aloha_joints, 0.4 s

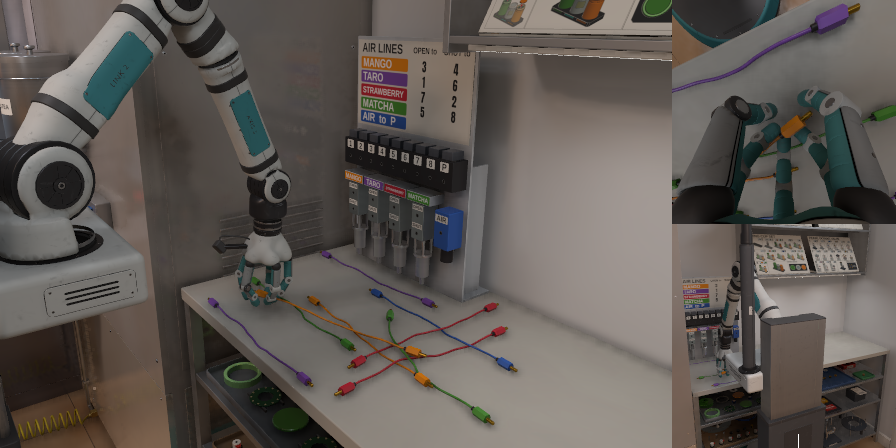R joints -13 37 119 10 26 -10, 480 120 32, -4 6 -100, 97 25 -3, 26, tips 0 -26 147, 39 -15 151, 10 17 150, -10 13 147, -11 -4 146. Torso joints 764. Base. Camera -84 -932 594, 55 77 -32, 81 -58 0
[-0.235, 0.648, 2.080, 0.170, 0.446, -0.168, 0.17, 0.000, -0.026, 0.147, 0.039, -0.015, 0.151, 0.010, 0.017, 0.150, -0.010, 0.013, 0.147, -0.011, -0.004, 0.146, 0.764, 0.000, 0.000, 0.000]

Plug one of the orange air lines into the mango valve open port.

[-0.117, 0.711, 1.996, 0.474, 0.631, -0.543, 0.17, 0.000, -0.026, 0.147, 0.039, -0.014, 0.151, 0.011, 0.018, 0.150, -0.009, 0.013, 0.147, -0.012, -0.004, 0.146, 0.764, 0.000, 0.000, 0.000]
